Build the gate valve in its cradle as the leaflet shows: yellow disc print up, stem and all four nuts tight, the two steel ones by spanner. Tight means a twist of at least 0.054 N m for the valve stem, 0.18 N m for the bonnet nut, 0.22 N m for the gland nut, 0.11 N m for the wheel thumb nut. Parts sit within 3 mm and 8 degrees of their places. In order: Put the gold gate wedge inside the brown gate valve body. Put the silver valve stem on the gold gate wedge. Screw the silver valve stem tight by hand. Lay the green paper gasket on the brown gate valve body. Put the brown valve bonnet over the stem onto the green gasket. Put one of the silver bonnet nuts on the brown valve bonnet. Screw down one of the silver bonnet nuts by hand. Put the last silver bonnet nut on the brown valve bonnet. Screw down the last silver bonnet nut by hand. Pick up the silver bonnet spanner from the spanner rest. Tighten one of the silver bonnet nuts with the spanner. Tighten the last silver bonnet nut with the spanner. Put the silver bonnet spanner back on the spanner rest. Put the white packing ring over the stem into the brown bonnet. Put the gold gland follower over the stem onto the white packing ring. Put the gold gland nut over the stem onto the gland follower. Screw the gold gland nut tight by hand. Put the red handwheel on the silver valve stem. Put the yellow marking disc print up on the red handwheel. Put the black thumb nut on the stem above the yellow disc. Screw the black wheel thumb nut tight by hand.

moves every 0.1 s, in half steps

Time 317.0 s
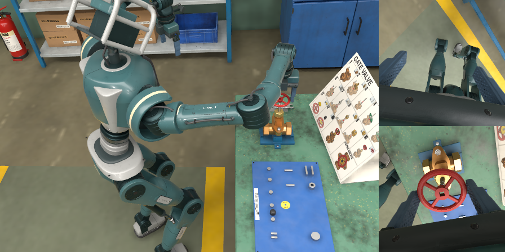C547 R565752515500600499600500491077e532697448 L461730582500600500554500416110e411694635

R500510498
R500504498
hold
hold
R500500498500502500500
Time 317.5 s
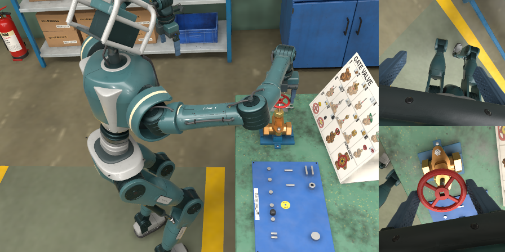C547 R565753515500600500600500491077e532697447 L461730582500600500554500416110e411694635

R500502498
R500508498
R500516500
R502518500
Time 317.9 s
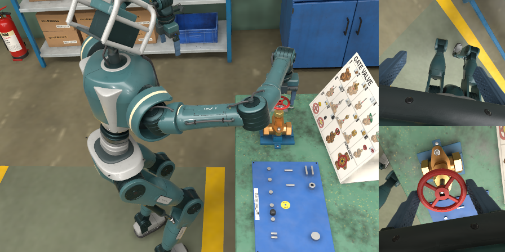C547 R565756515500600500600500490077e532698447 L461730582500600500554500416110e411694635

R500516498
R500510500
R500506500
R500504500
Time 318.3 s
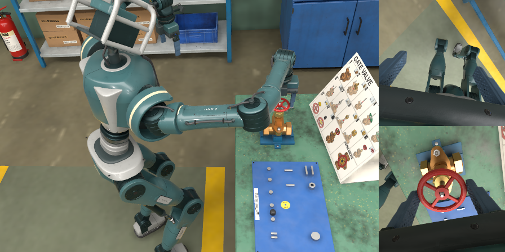C547 R565758515500600500600500490077e532699447 L461730582500600500554500416110e411694635

R500504500
hold
hold
hold
R500504500
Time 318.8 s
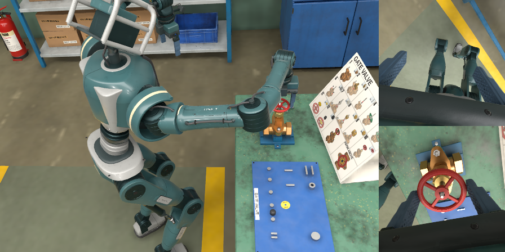C547 R565758515500600500600500490077e532699447 L461730582500600500554500416110e411694635

R502510500
hold
hold
hold
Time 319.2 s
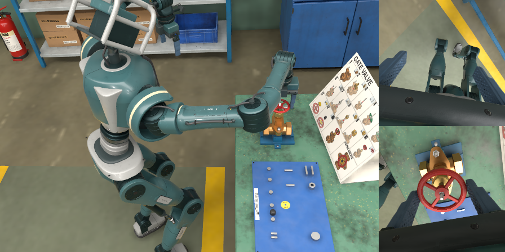C547 R565759515500600500600500490077e532700447 L461730582500600500554500416110e411694635

R500502500500500500515
hold
hold
hold
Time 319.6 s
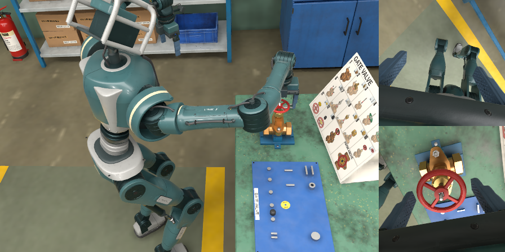C547 R565760515500600500600500490092e532700447 L461730582500600500554500416110e411694635

hold
hold
R500480500500496500500
R500464498500492500500
R498462490500486500500
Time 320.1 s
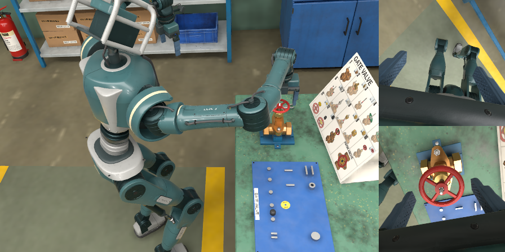C547 R565755514500600500600500494092e532699447 L461730582500600500554500416110e411694635

R497474478500484500460
R497486470500484500460
R497494466500486500460
R497498466500486500464
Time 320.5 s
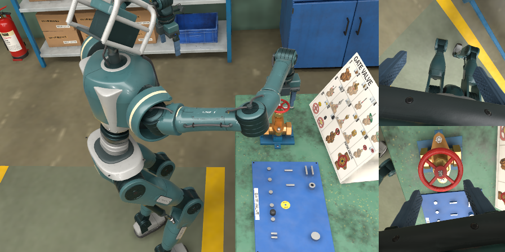C547 R565752508500600500600500506064e530698441 L461730582500600500554500416110e411694635

R499504460500486500500
R496512448500480500500
R496522434500474500500
R493534422500470500500
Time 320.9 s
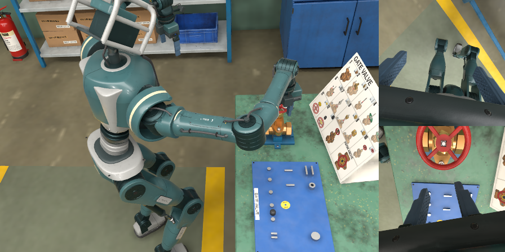C547 R564755495500600500597500523042e527701432 L461730582500600500554500416110e411694635

R493542416500466500500
R495546412500464500500
R495548412498464500500
R493546412498464500500
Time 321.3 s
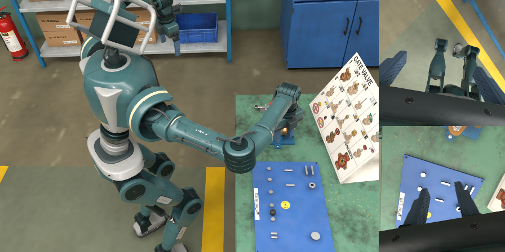C547 R563765476501600500588499548042e519708417 L461730582500600500554500416110e411694635

R491544414500464502500
R493544412500464502500
R495544412500464500500
R495546412500464500500
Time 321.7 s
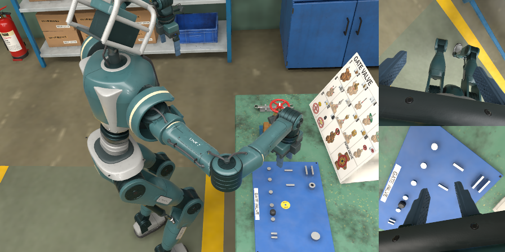C547 R562775457500600500572500570042e509713406 L461730582500600500554500416110e411694635

R495546412498464500500
R495548412498464500500
R495548412500464500500
R495548418500466500500
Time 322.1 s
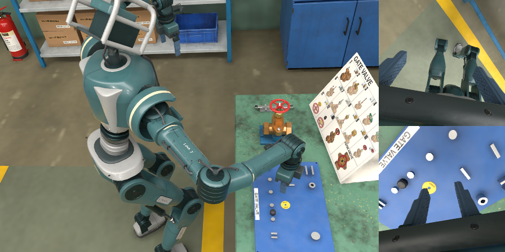C547 R561786438500600500551500586042e500716399 L461730582500600500554500416110e411694635

R495548430500472500500
R497544460500484498500
R498536486500494498500
R500520500
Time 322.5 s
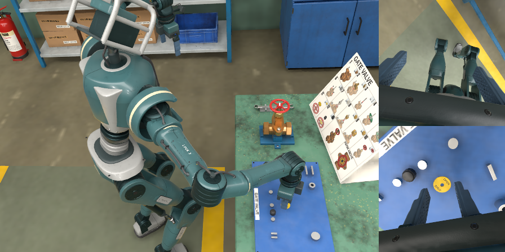C547 R560794431500600500541500591042e497716397 L461730582500600500554500416110e411694635

hold
R500500500
hold
R500502500
R500510502
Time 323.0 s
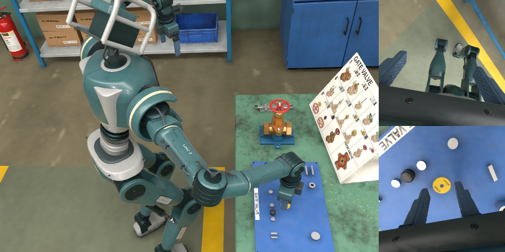C547 R560795431501600500541500591042e497716397 L461730582500600500554500416110e411694635

R500518502
R500522500
R500520500
hold
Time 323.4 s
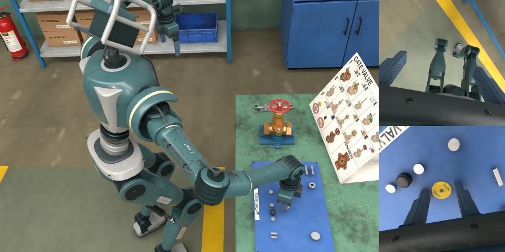C547 R560799431501600500541500591042e498716398 L461730582500600500554500416110e411694635

hold
R500502500500500500483
hold
hold
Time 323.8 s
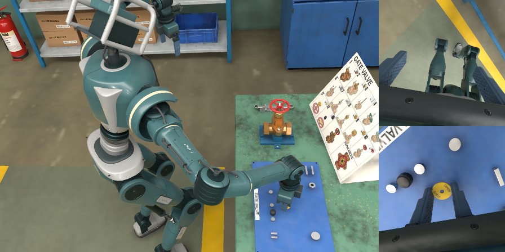C547 R560799431500600500541500591029e498716398 L461730582500600500554500416110e411694635

hold
R502498502
R500488500500500500500
R500478500
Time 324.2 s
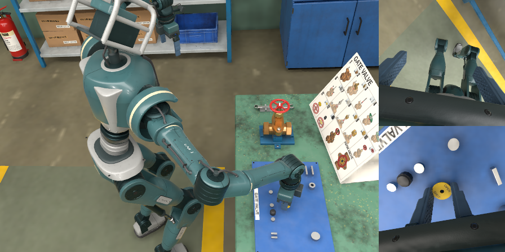C547 R560797431500600500541500591029e498716398 L461730582500600500554500416110e411694635

R500474500
R500476500
R500484500
R500494500
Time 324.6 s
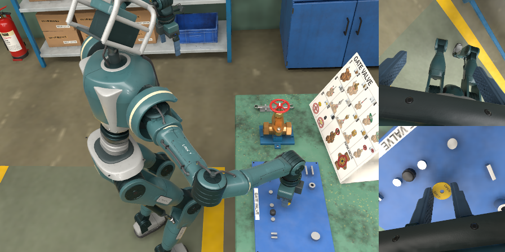C547 R560793431500600500541500591029e497716397 L461730582500600500554500416110e411694635

hold
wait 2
R500484504
R501468514
R502460542
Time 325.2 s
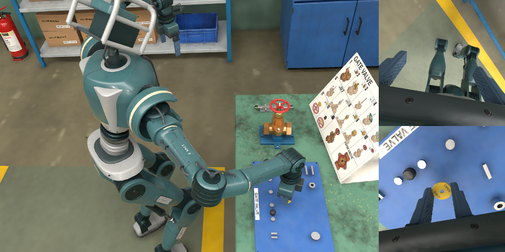C547 R560790432501600500541500591029e497716397 L461730582500600500554500416110e411694635

R503458570
R505456586
R505456592
R505456594
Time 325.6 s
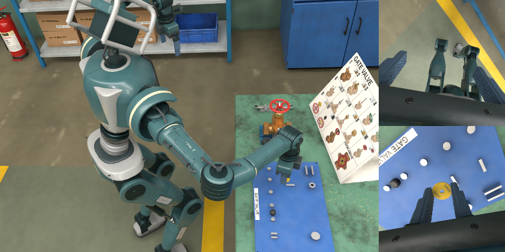C547 R561781449501600499541500591029e504715402 L461730582500600500554500416110e411694635

R507454592
R507452592
R507452592e550480550
R509454592e550474554
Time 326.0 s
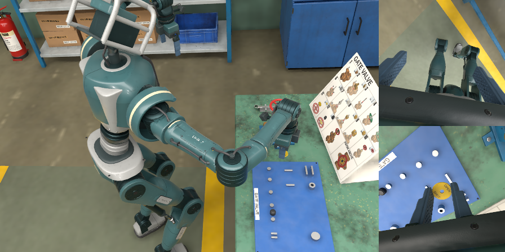C547 R562770469500600500541500591029e515712411 L461730582500600500554500416110e411694635

R511454590
R507454592
R505454596
R505454594
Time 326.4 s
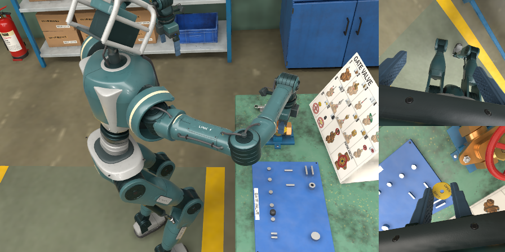C547 R563760489500600499541500591029e525707425 L461730582500600500554500416110e411694635

R505454594
R507454592
R507460586e523472573
R504482564
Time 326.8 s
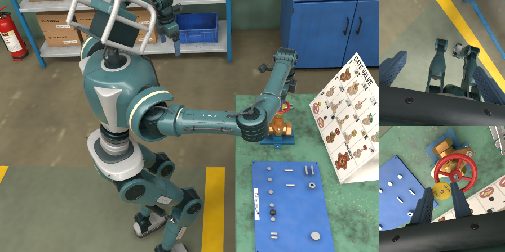C547 R565751509500600499541500591029e531701442 L461730582500600500554500416110e411694635

R503504540
R503516518
R500518506
R500512500
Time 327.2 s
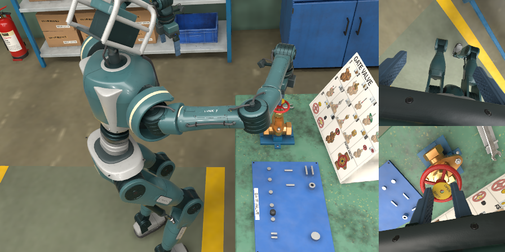C547 R565753515500600500541500591029e533701447 L461730582500600500554500416110e411694635

hold
hold
hold
R498500498
hold
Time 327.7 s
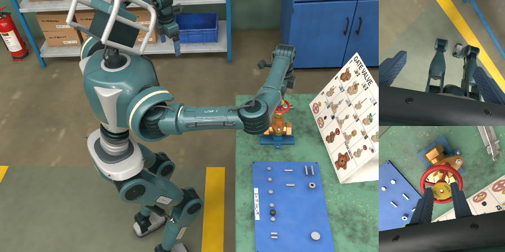C547 R565753514500600500541500591029e533702447 L461730582500600500554500416110e411694635

R500500498
hold
R500502500
R500504500
R500504500
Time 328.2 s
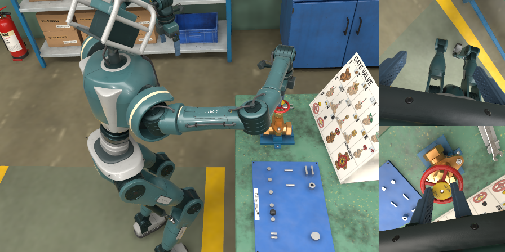C547 R565754514500600500541500591029e533702447 L461730582500600500554500416110e411694635

R500504500
hold
hold
hold
R500506500
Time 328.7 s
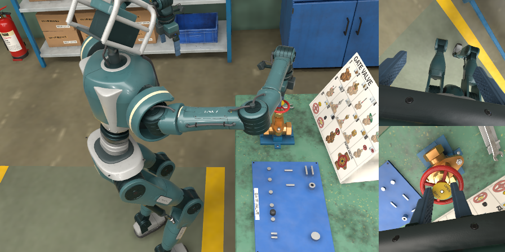C547 R565754514500600500541500591029e533702447 L461730582500600500554500416110e411694635

R500512500
R500512500
R500508500
hold
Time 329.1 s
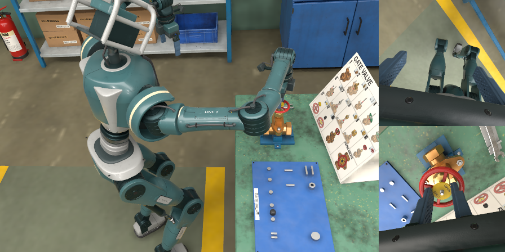C547 R565756514500600500541500591029e533703447 L461730582500600500554500416110e411694635

hold
hold
R500500500500500500514
R500500500500500500513
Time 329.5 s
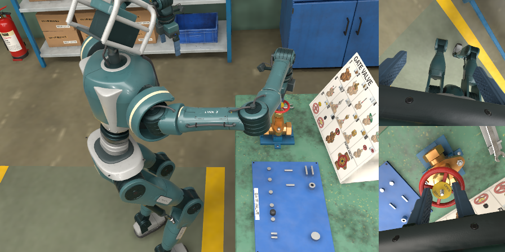C547 R565756514500600500541500591038e533703446 L461730582500600500554500416110e411694635

hold
hold
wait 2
R500480498500504500500
R498462492500508500490
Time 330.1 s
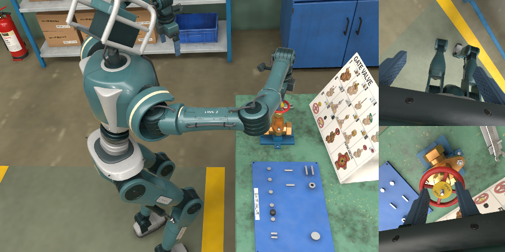C547 R565755514500600500542500591042e533702446 L461730582500600500554500416110e411694635

R493462464500516500500
R488478430500524500500
R483502409500528500500
R479522405500528500500
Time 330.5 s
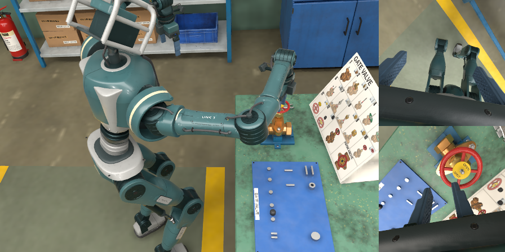C547 R562750501501600500556500583032e529702435 L461730582500600500554500416110e411694635

R479536407500528502500
R483542407500528502500
R483546407500526500500
R481548405500526500500
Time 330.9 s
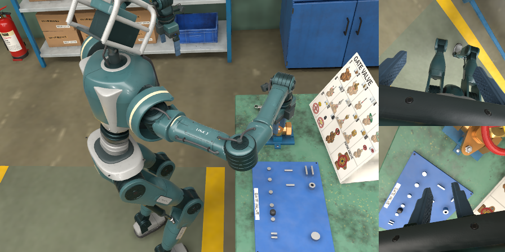C547 R559759481501600500572499569032e519708417 L461730582500600500554500416110e411694635

R479548403500528502500
R479548403498528500500
R479548403498528500500
R481548403500528500500
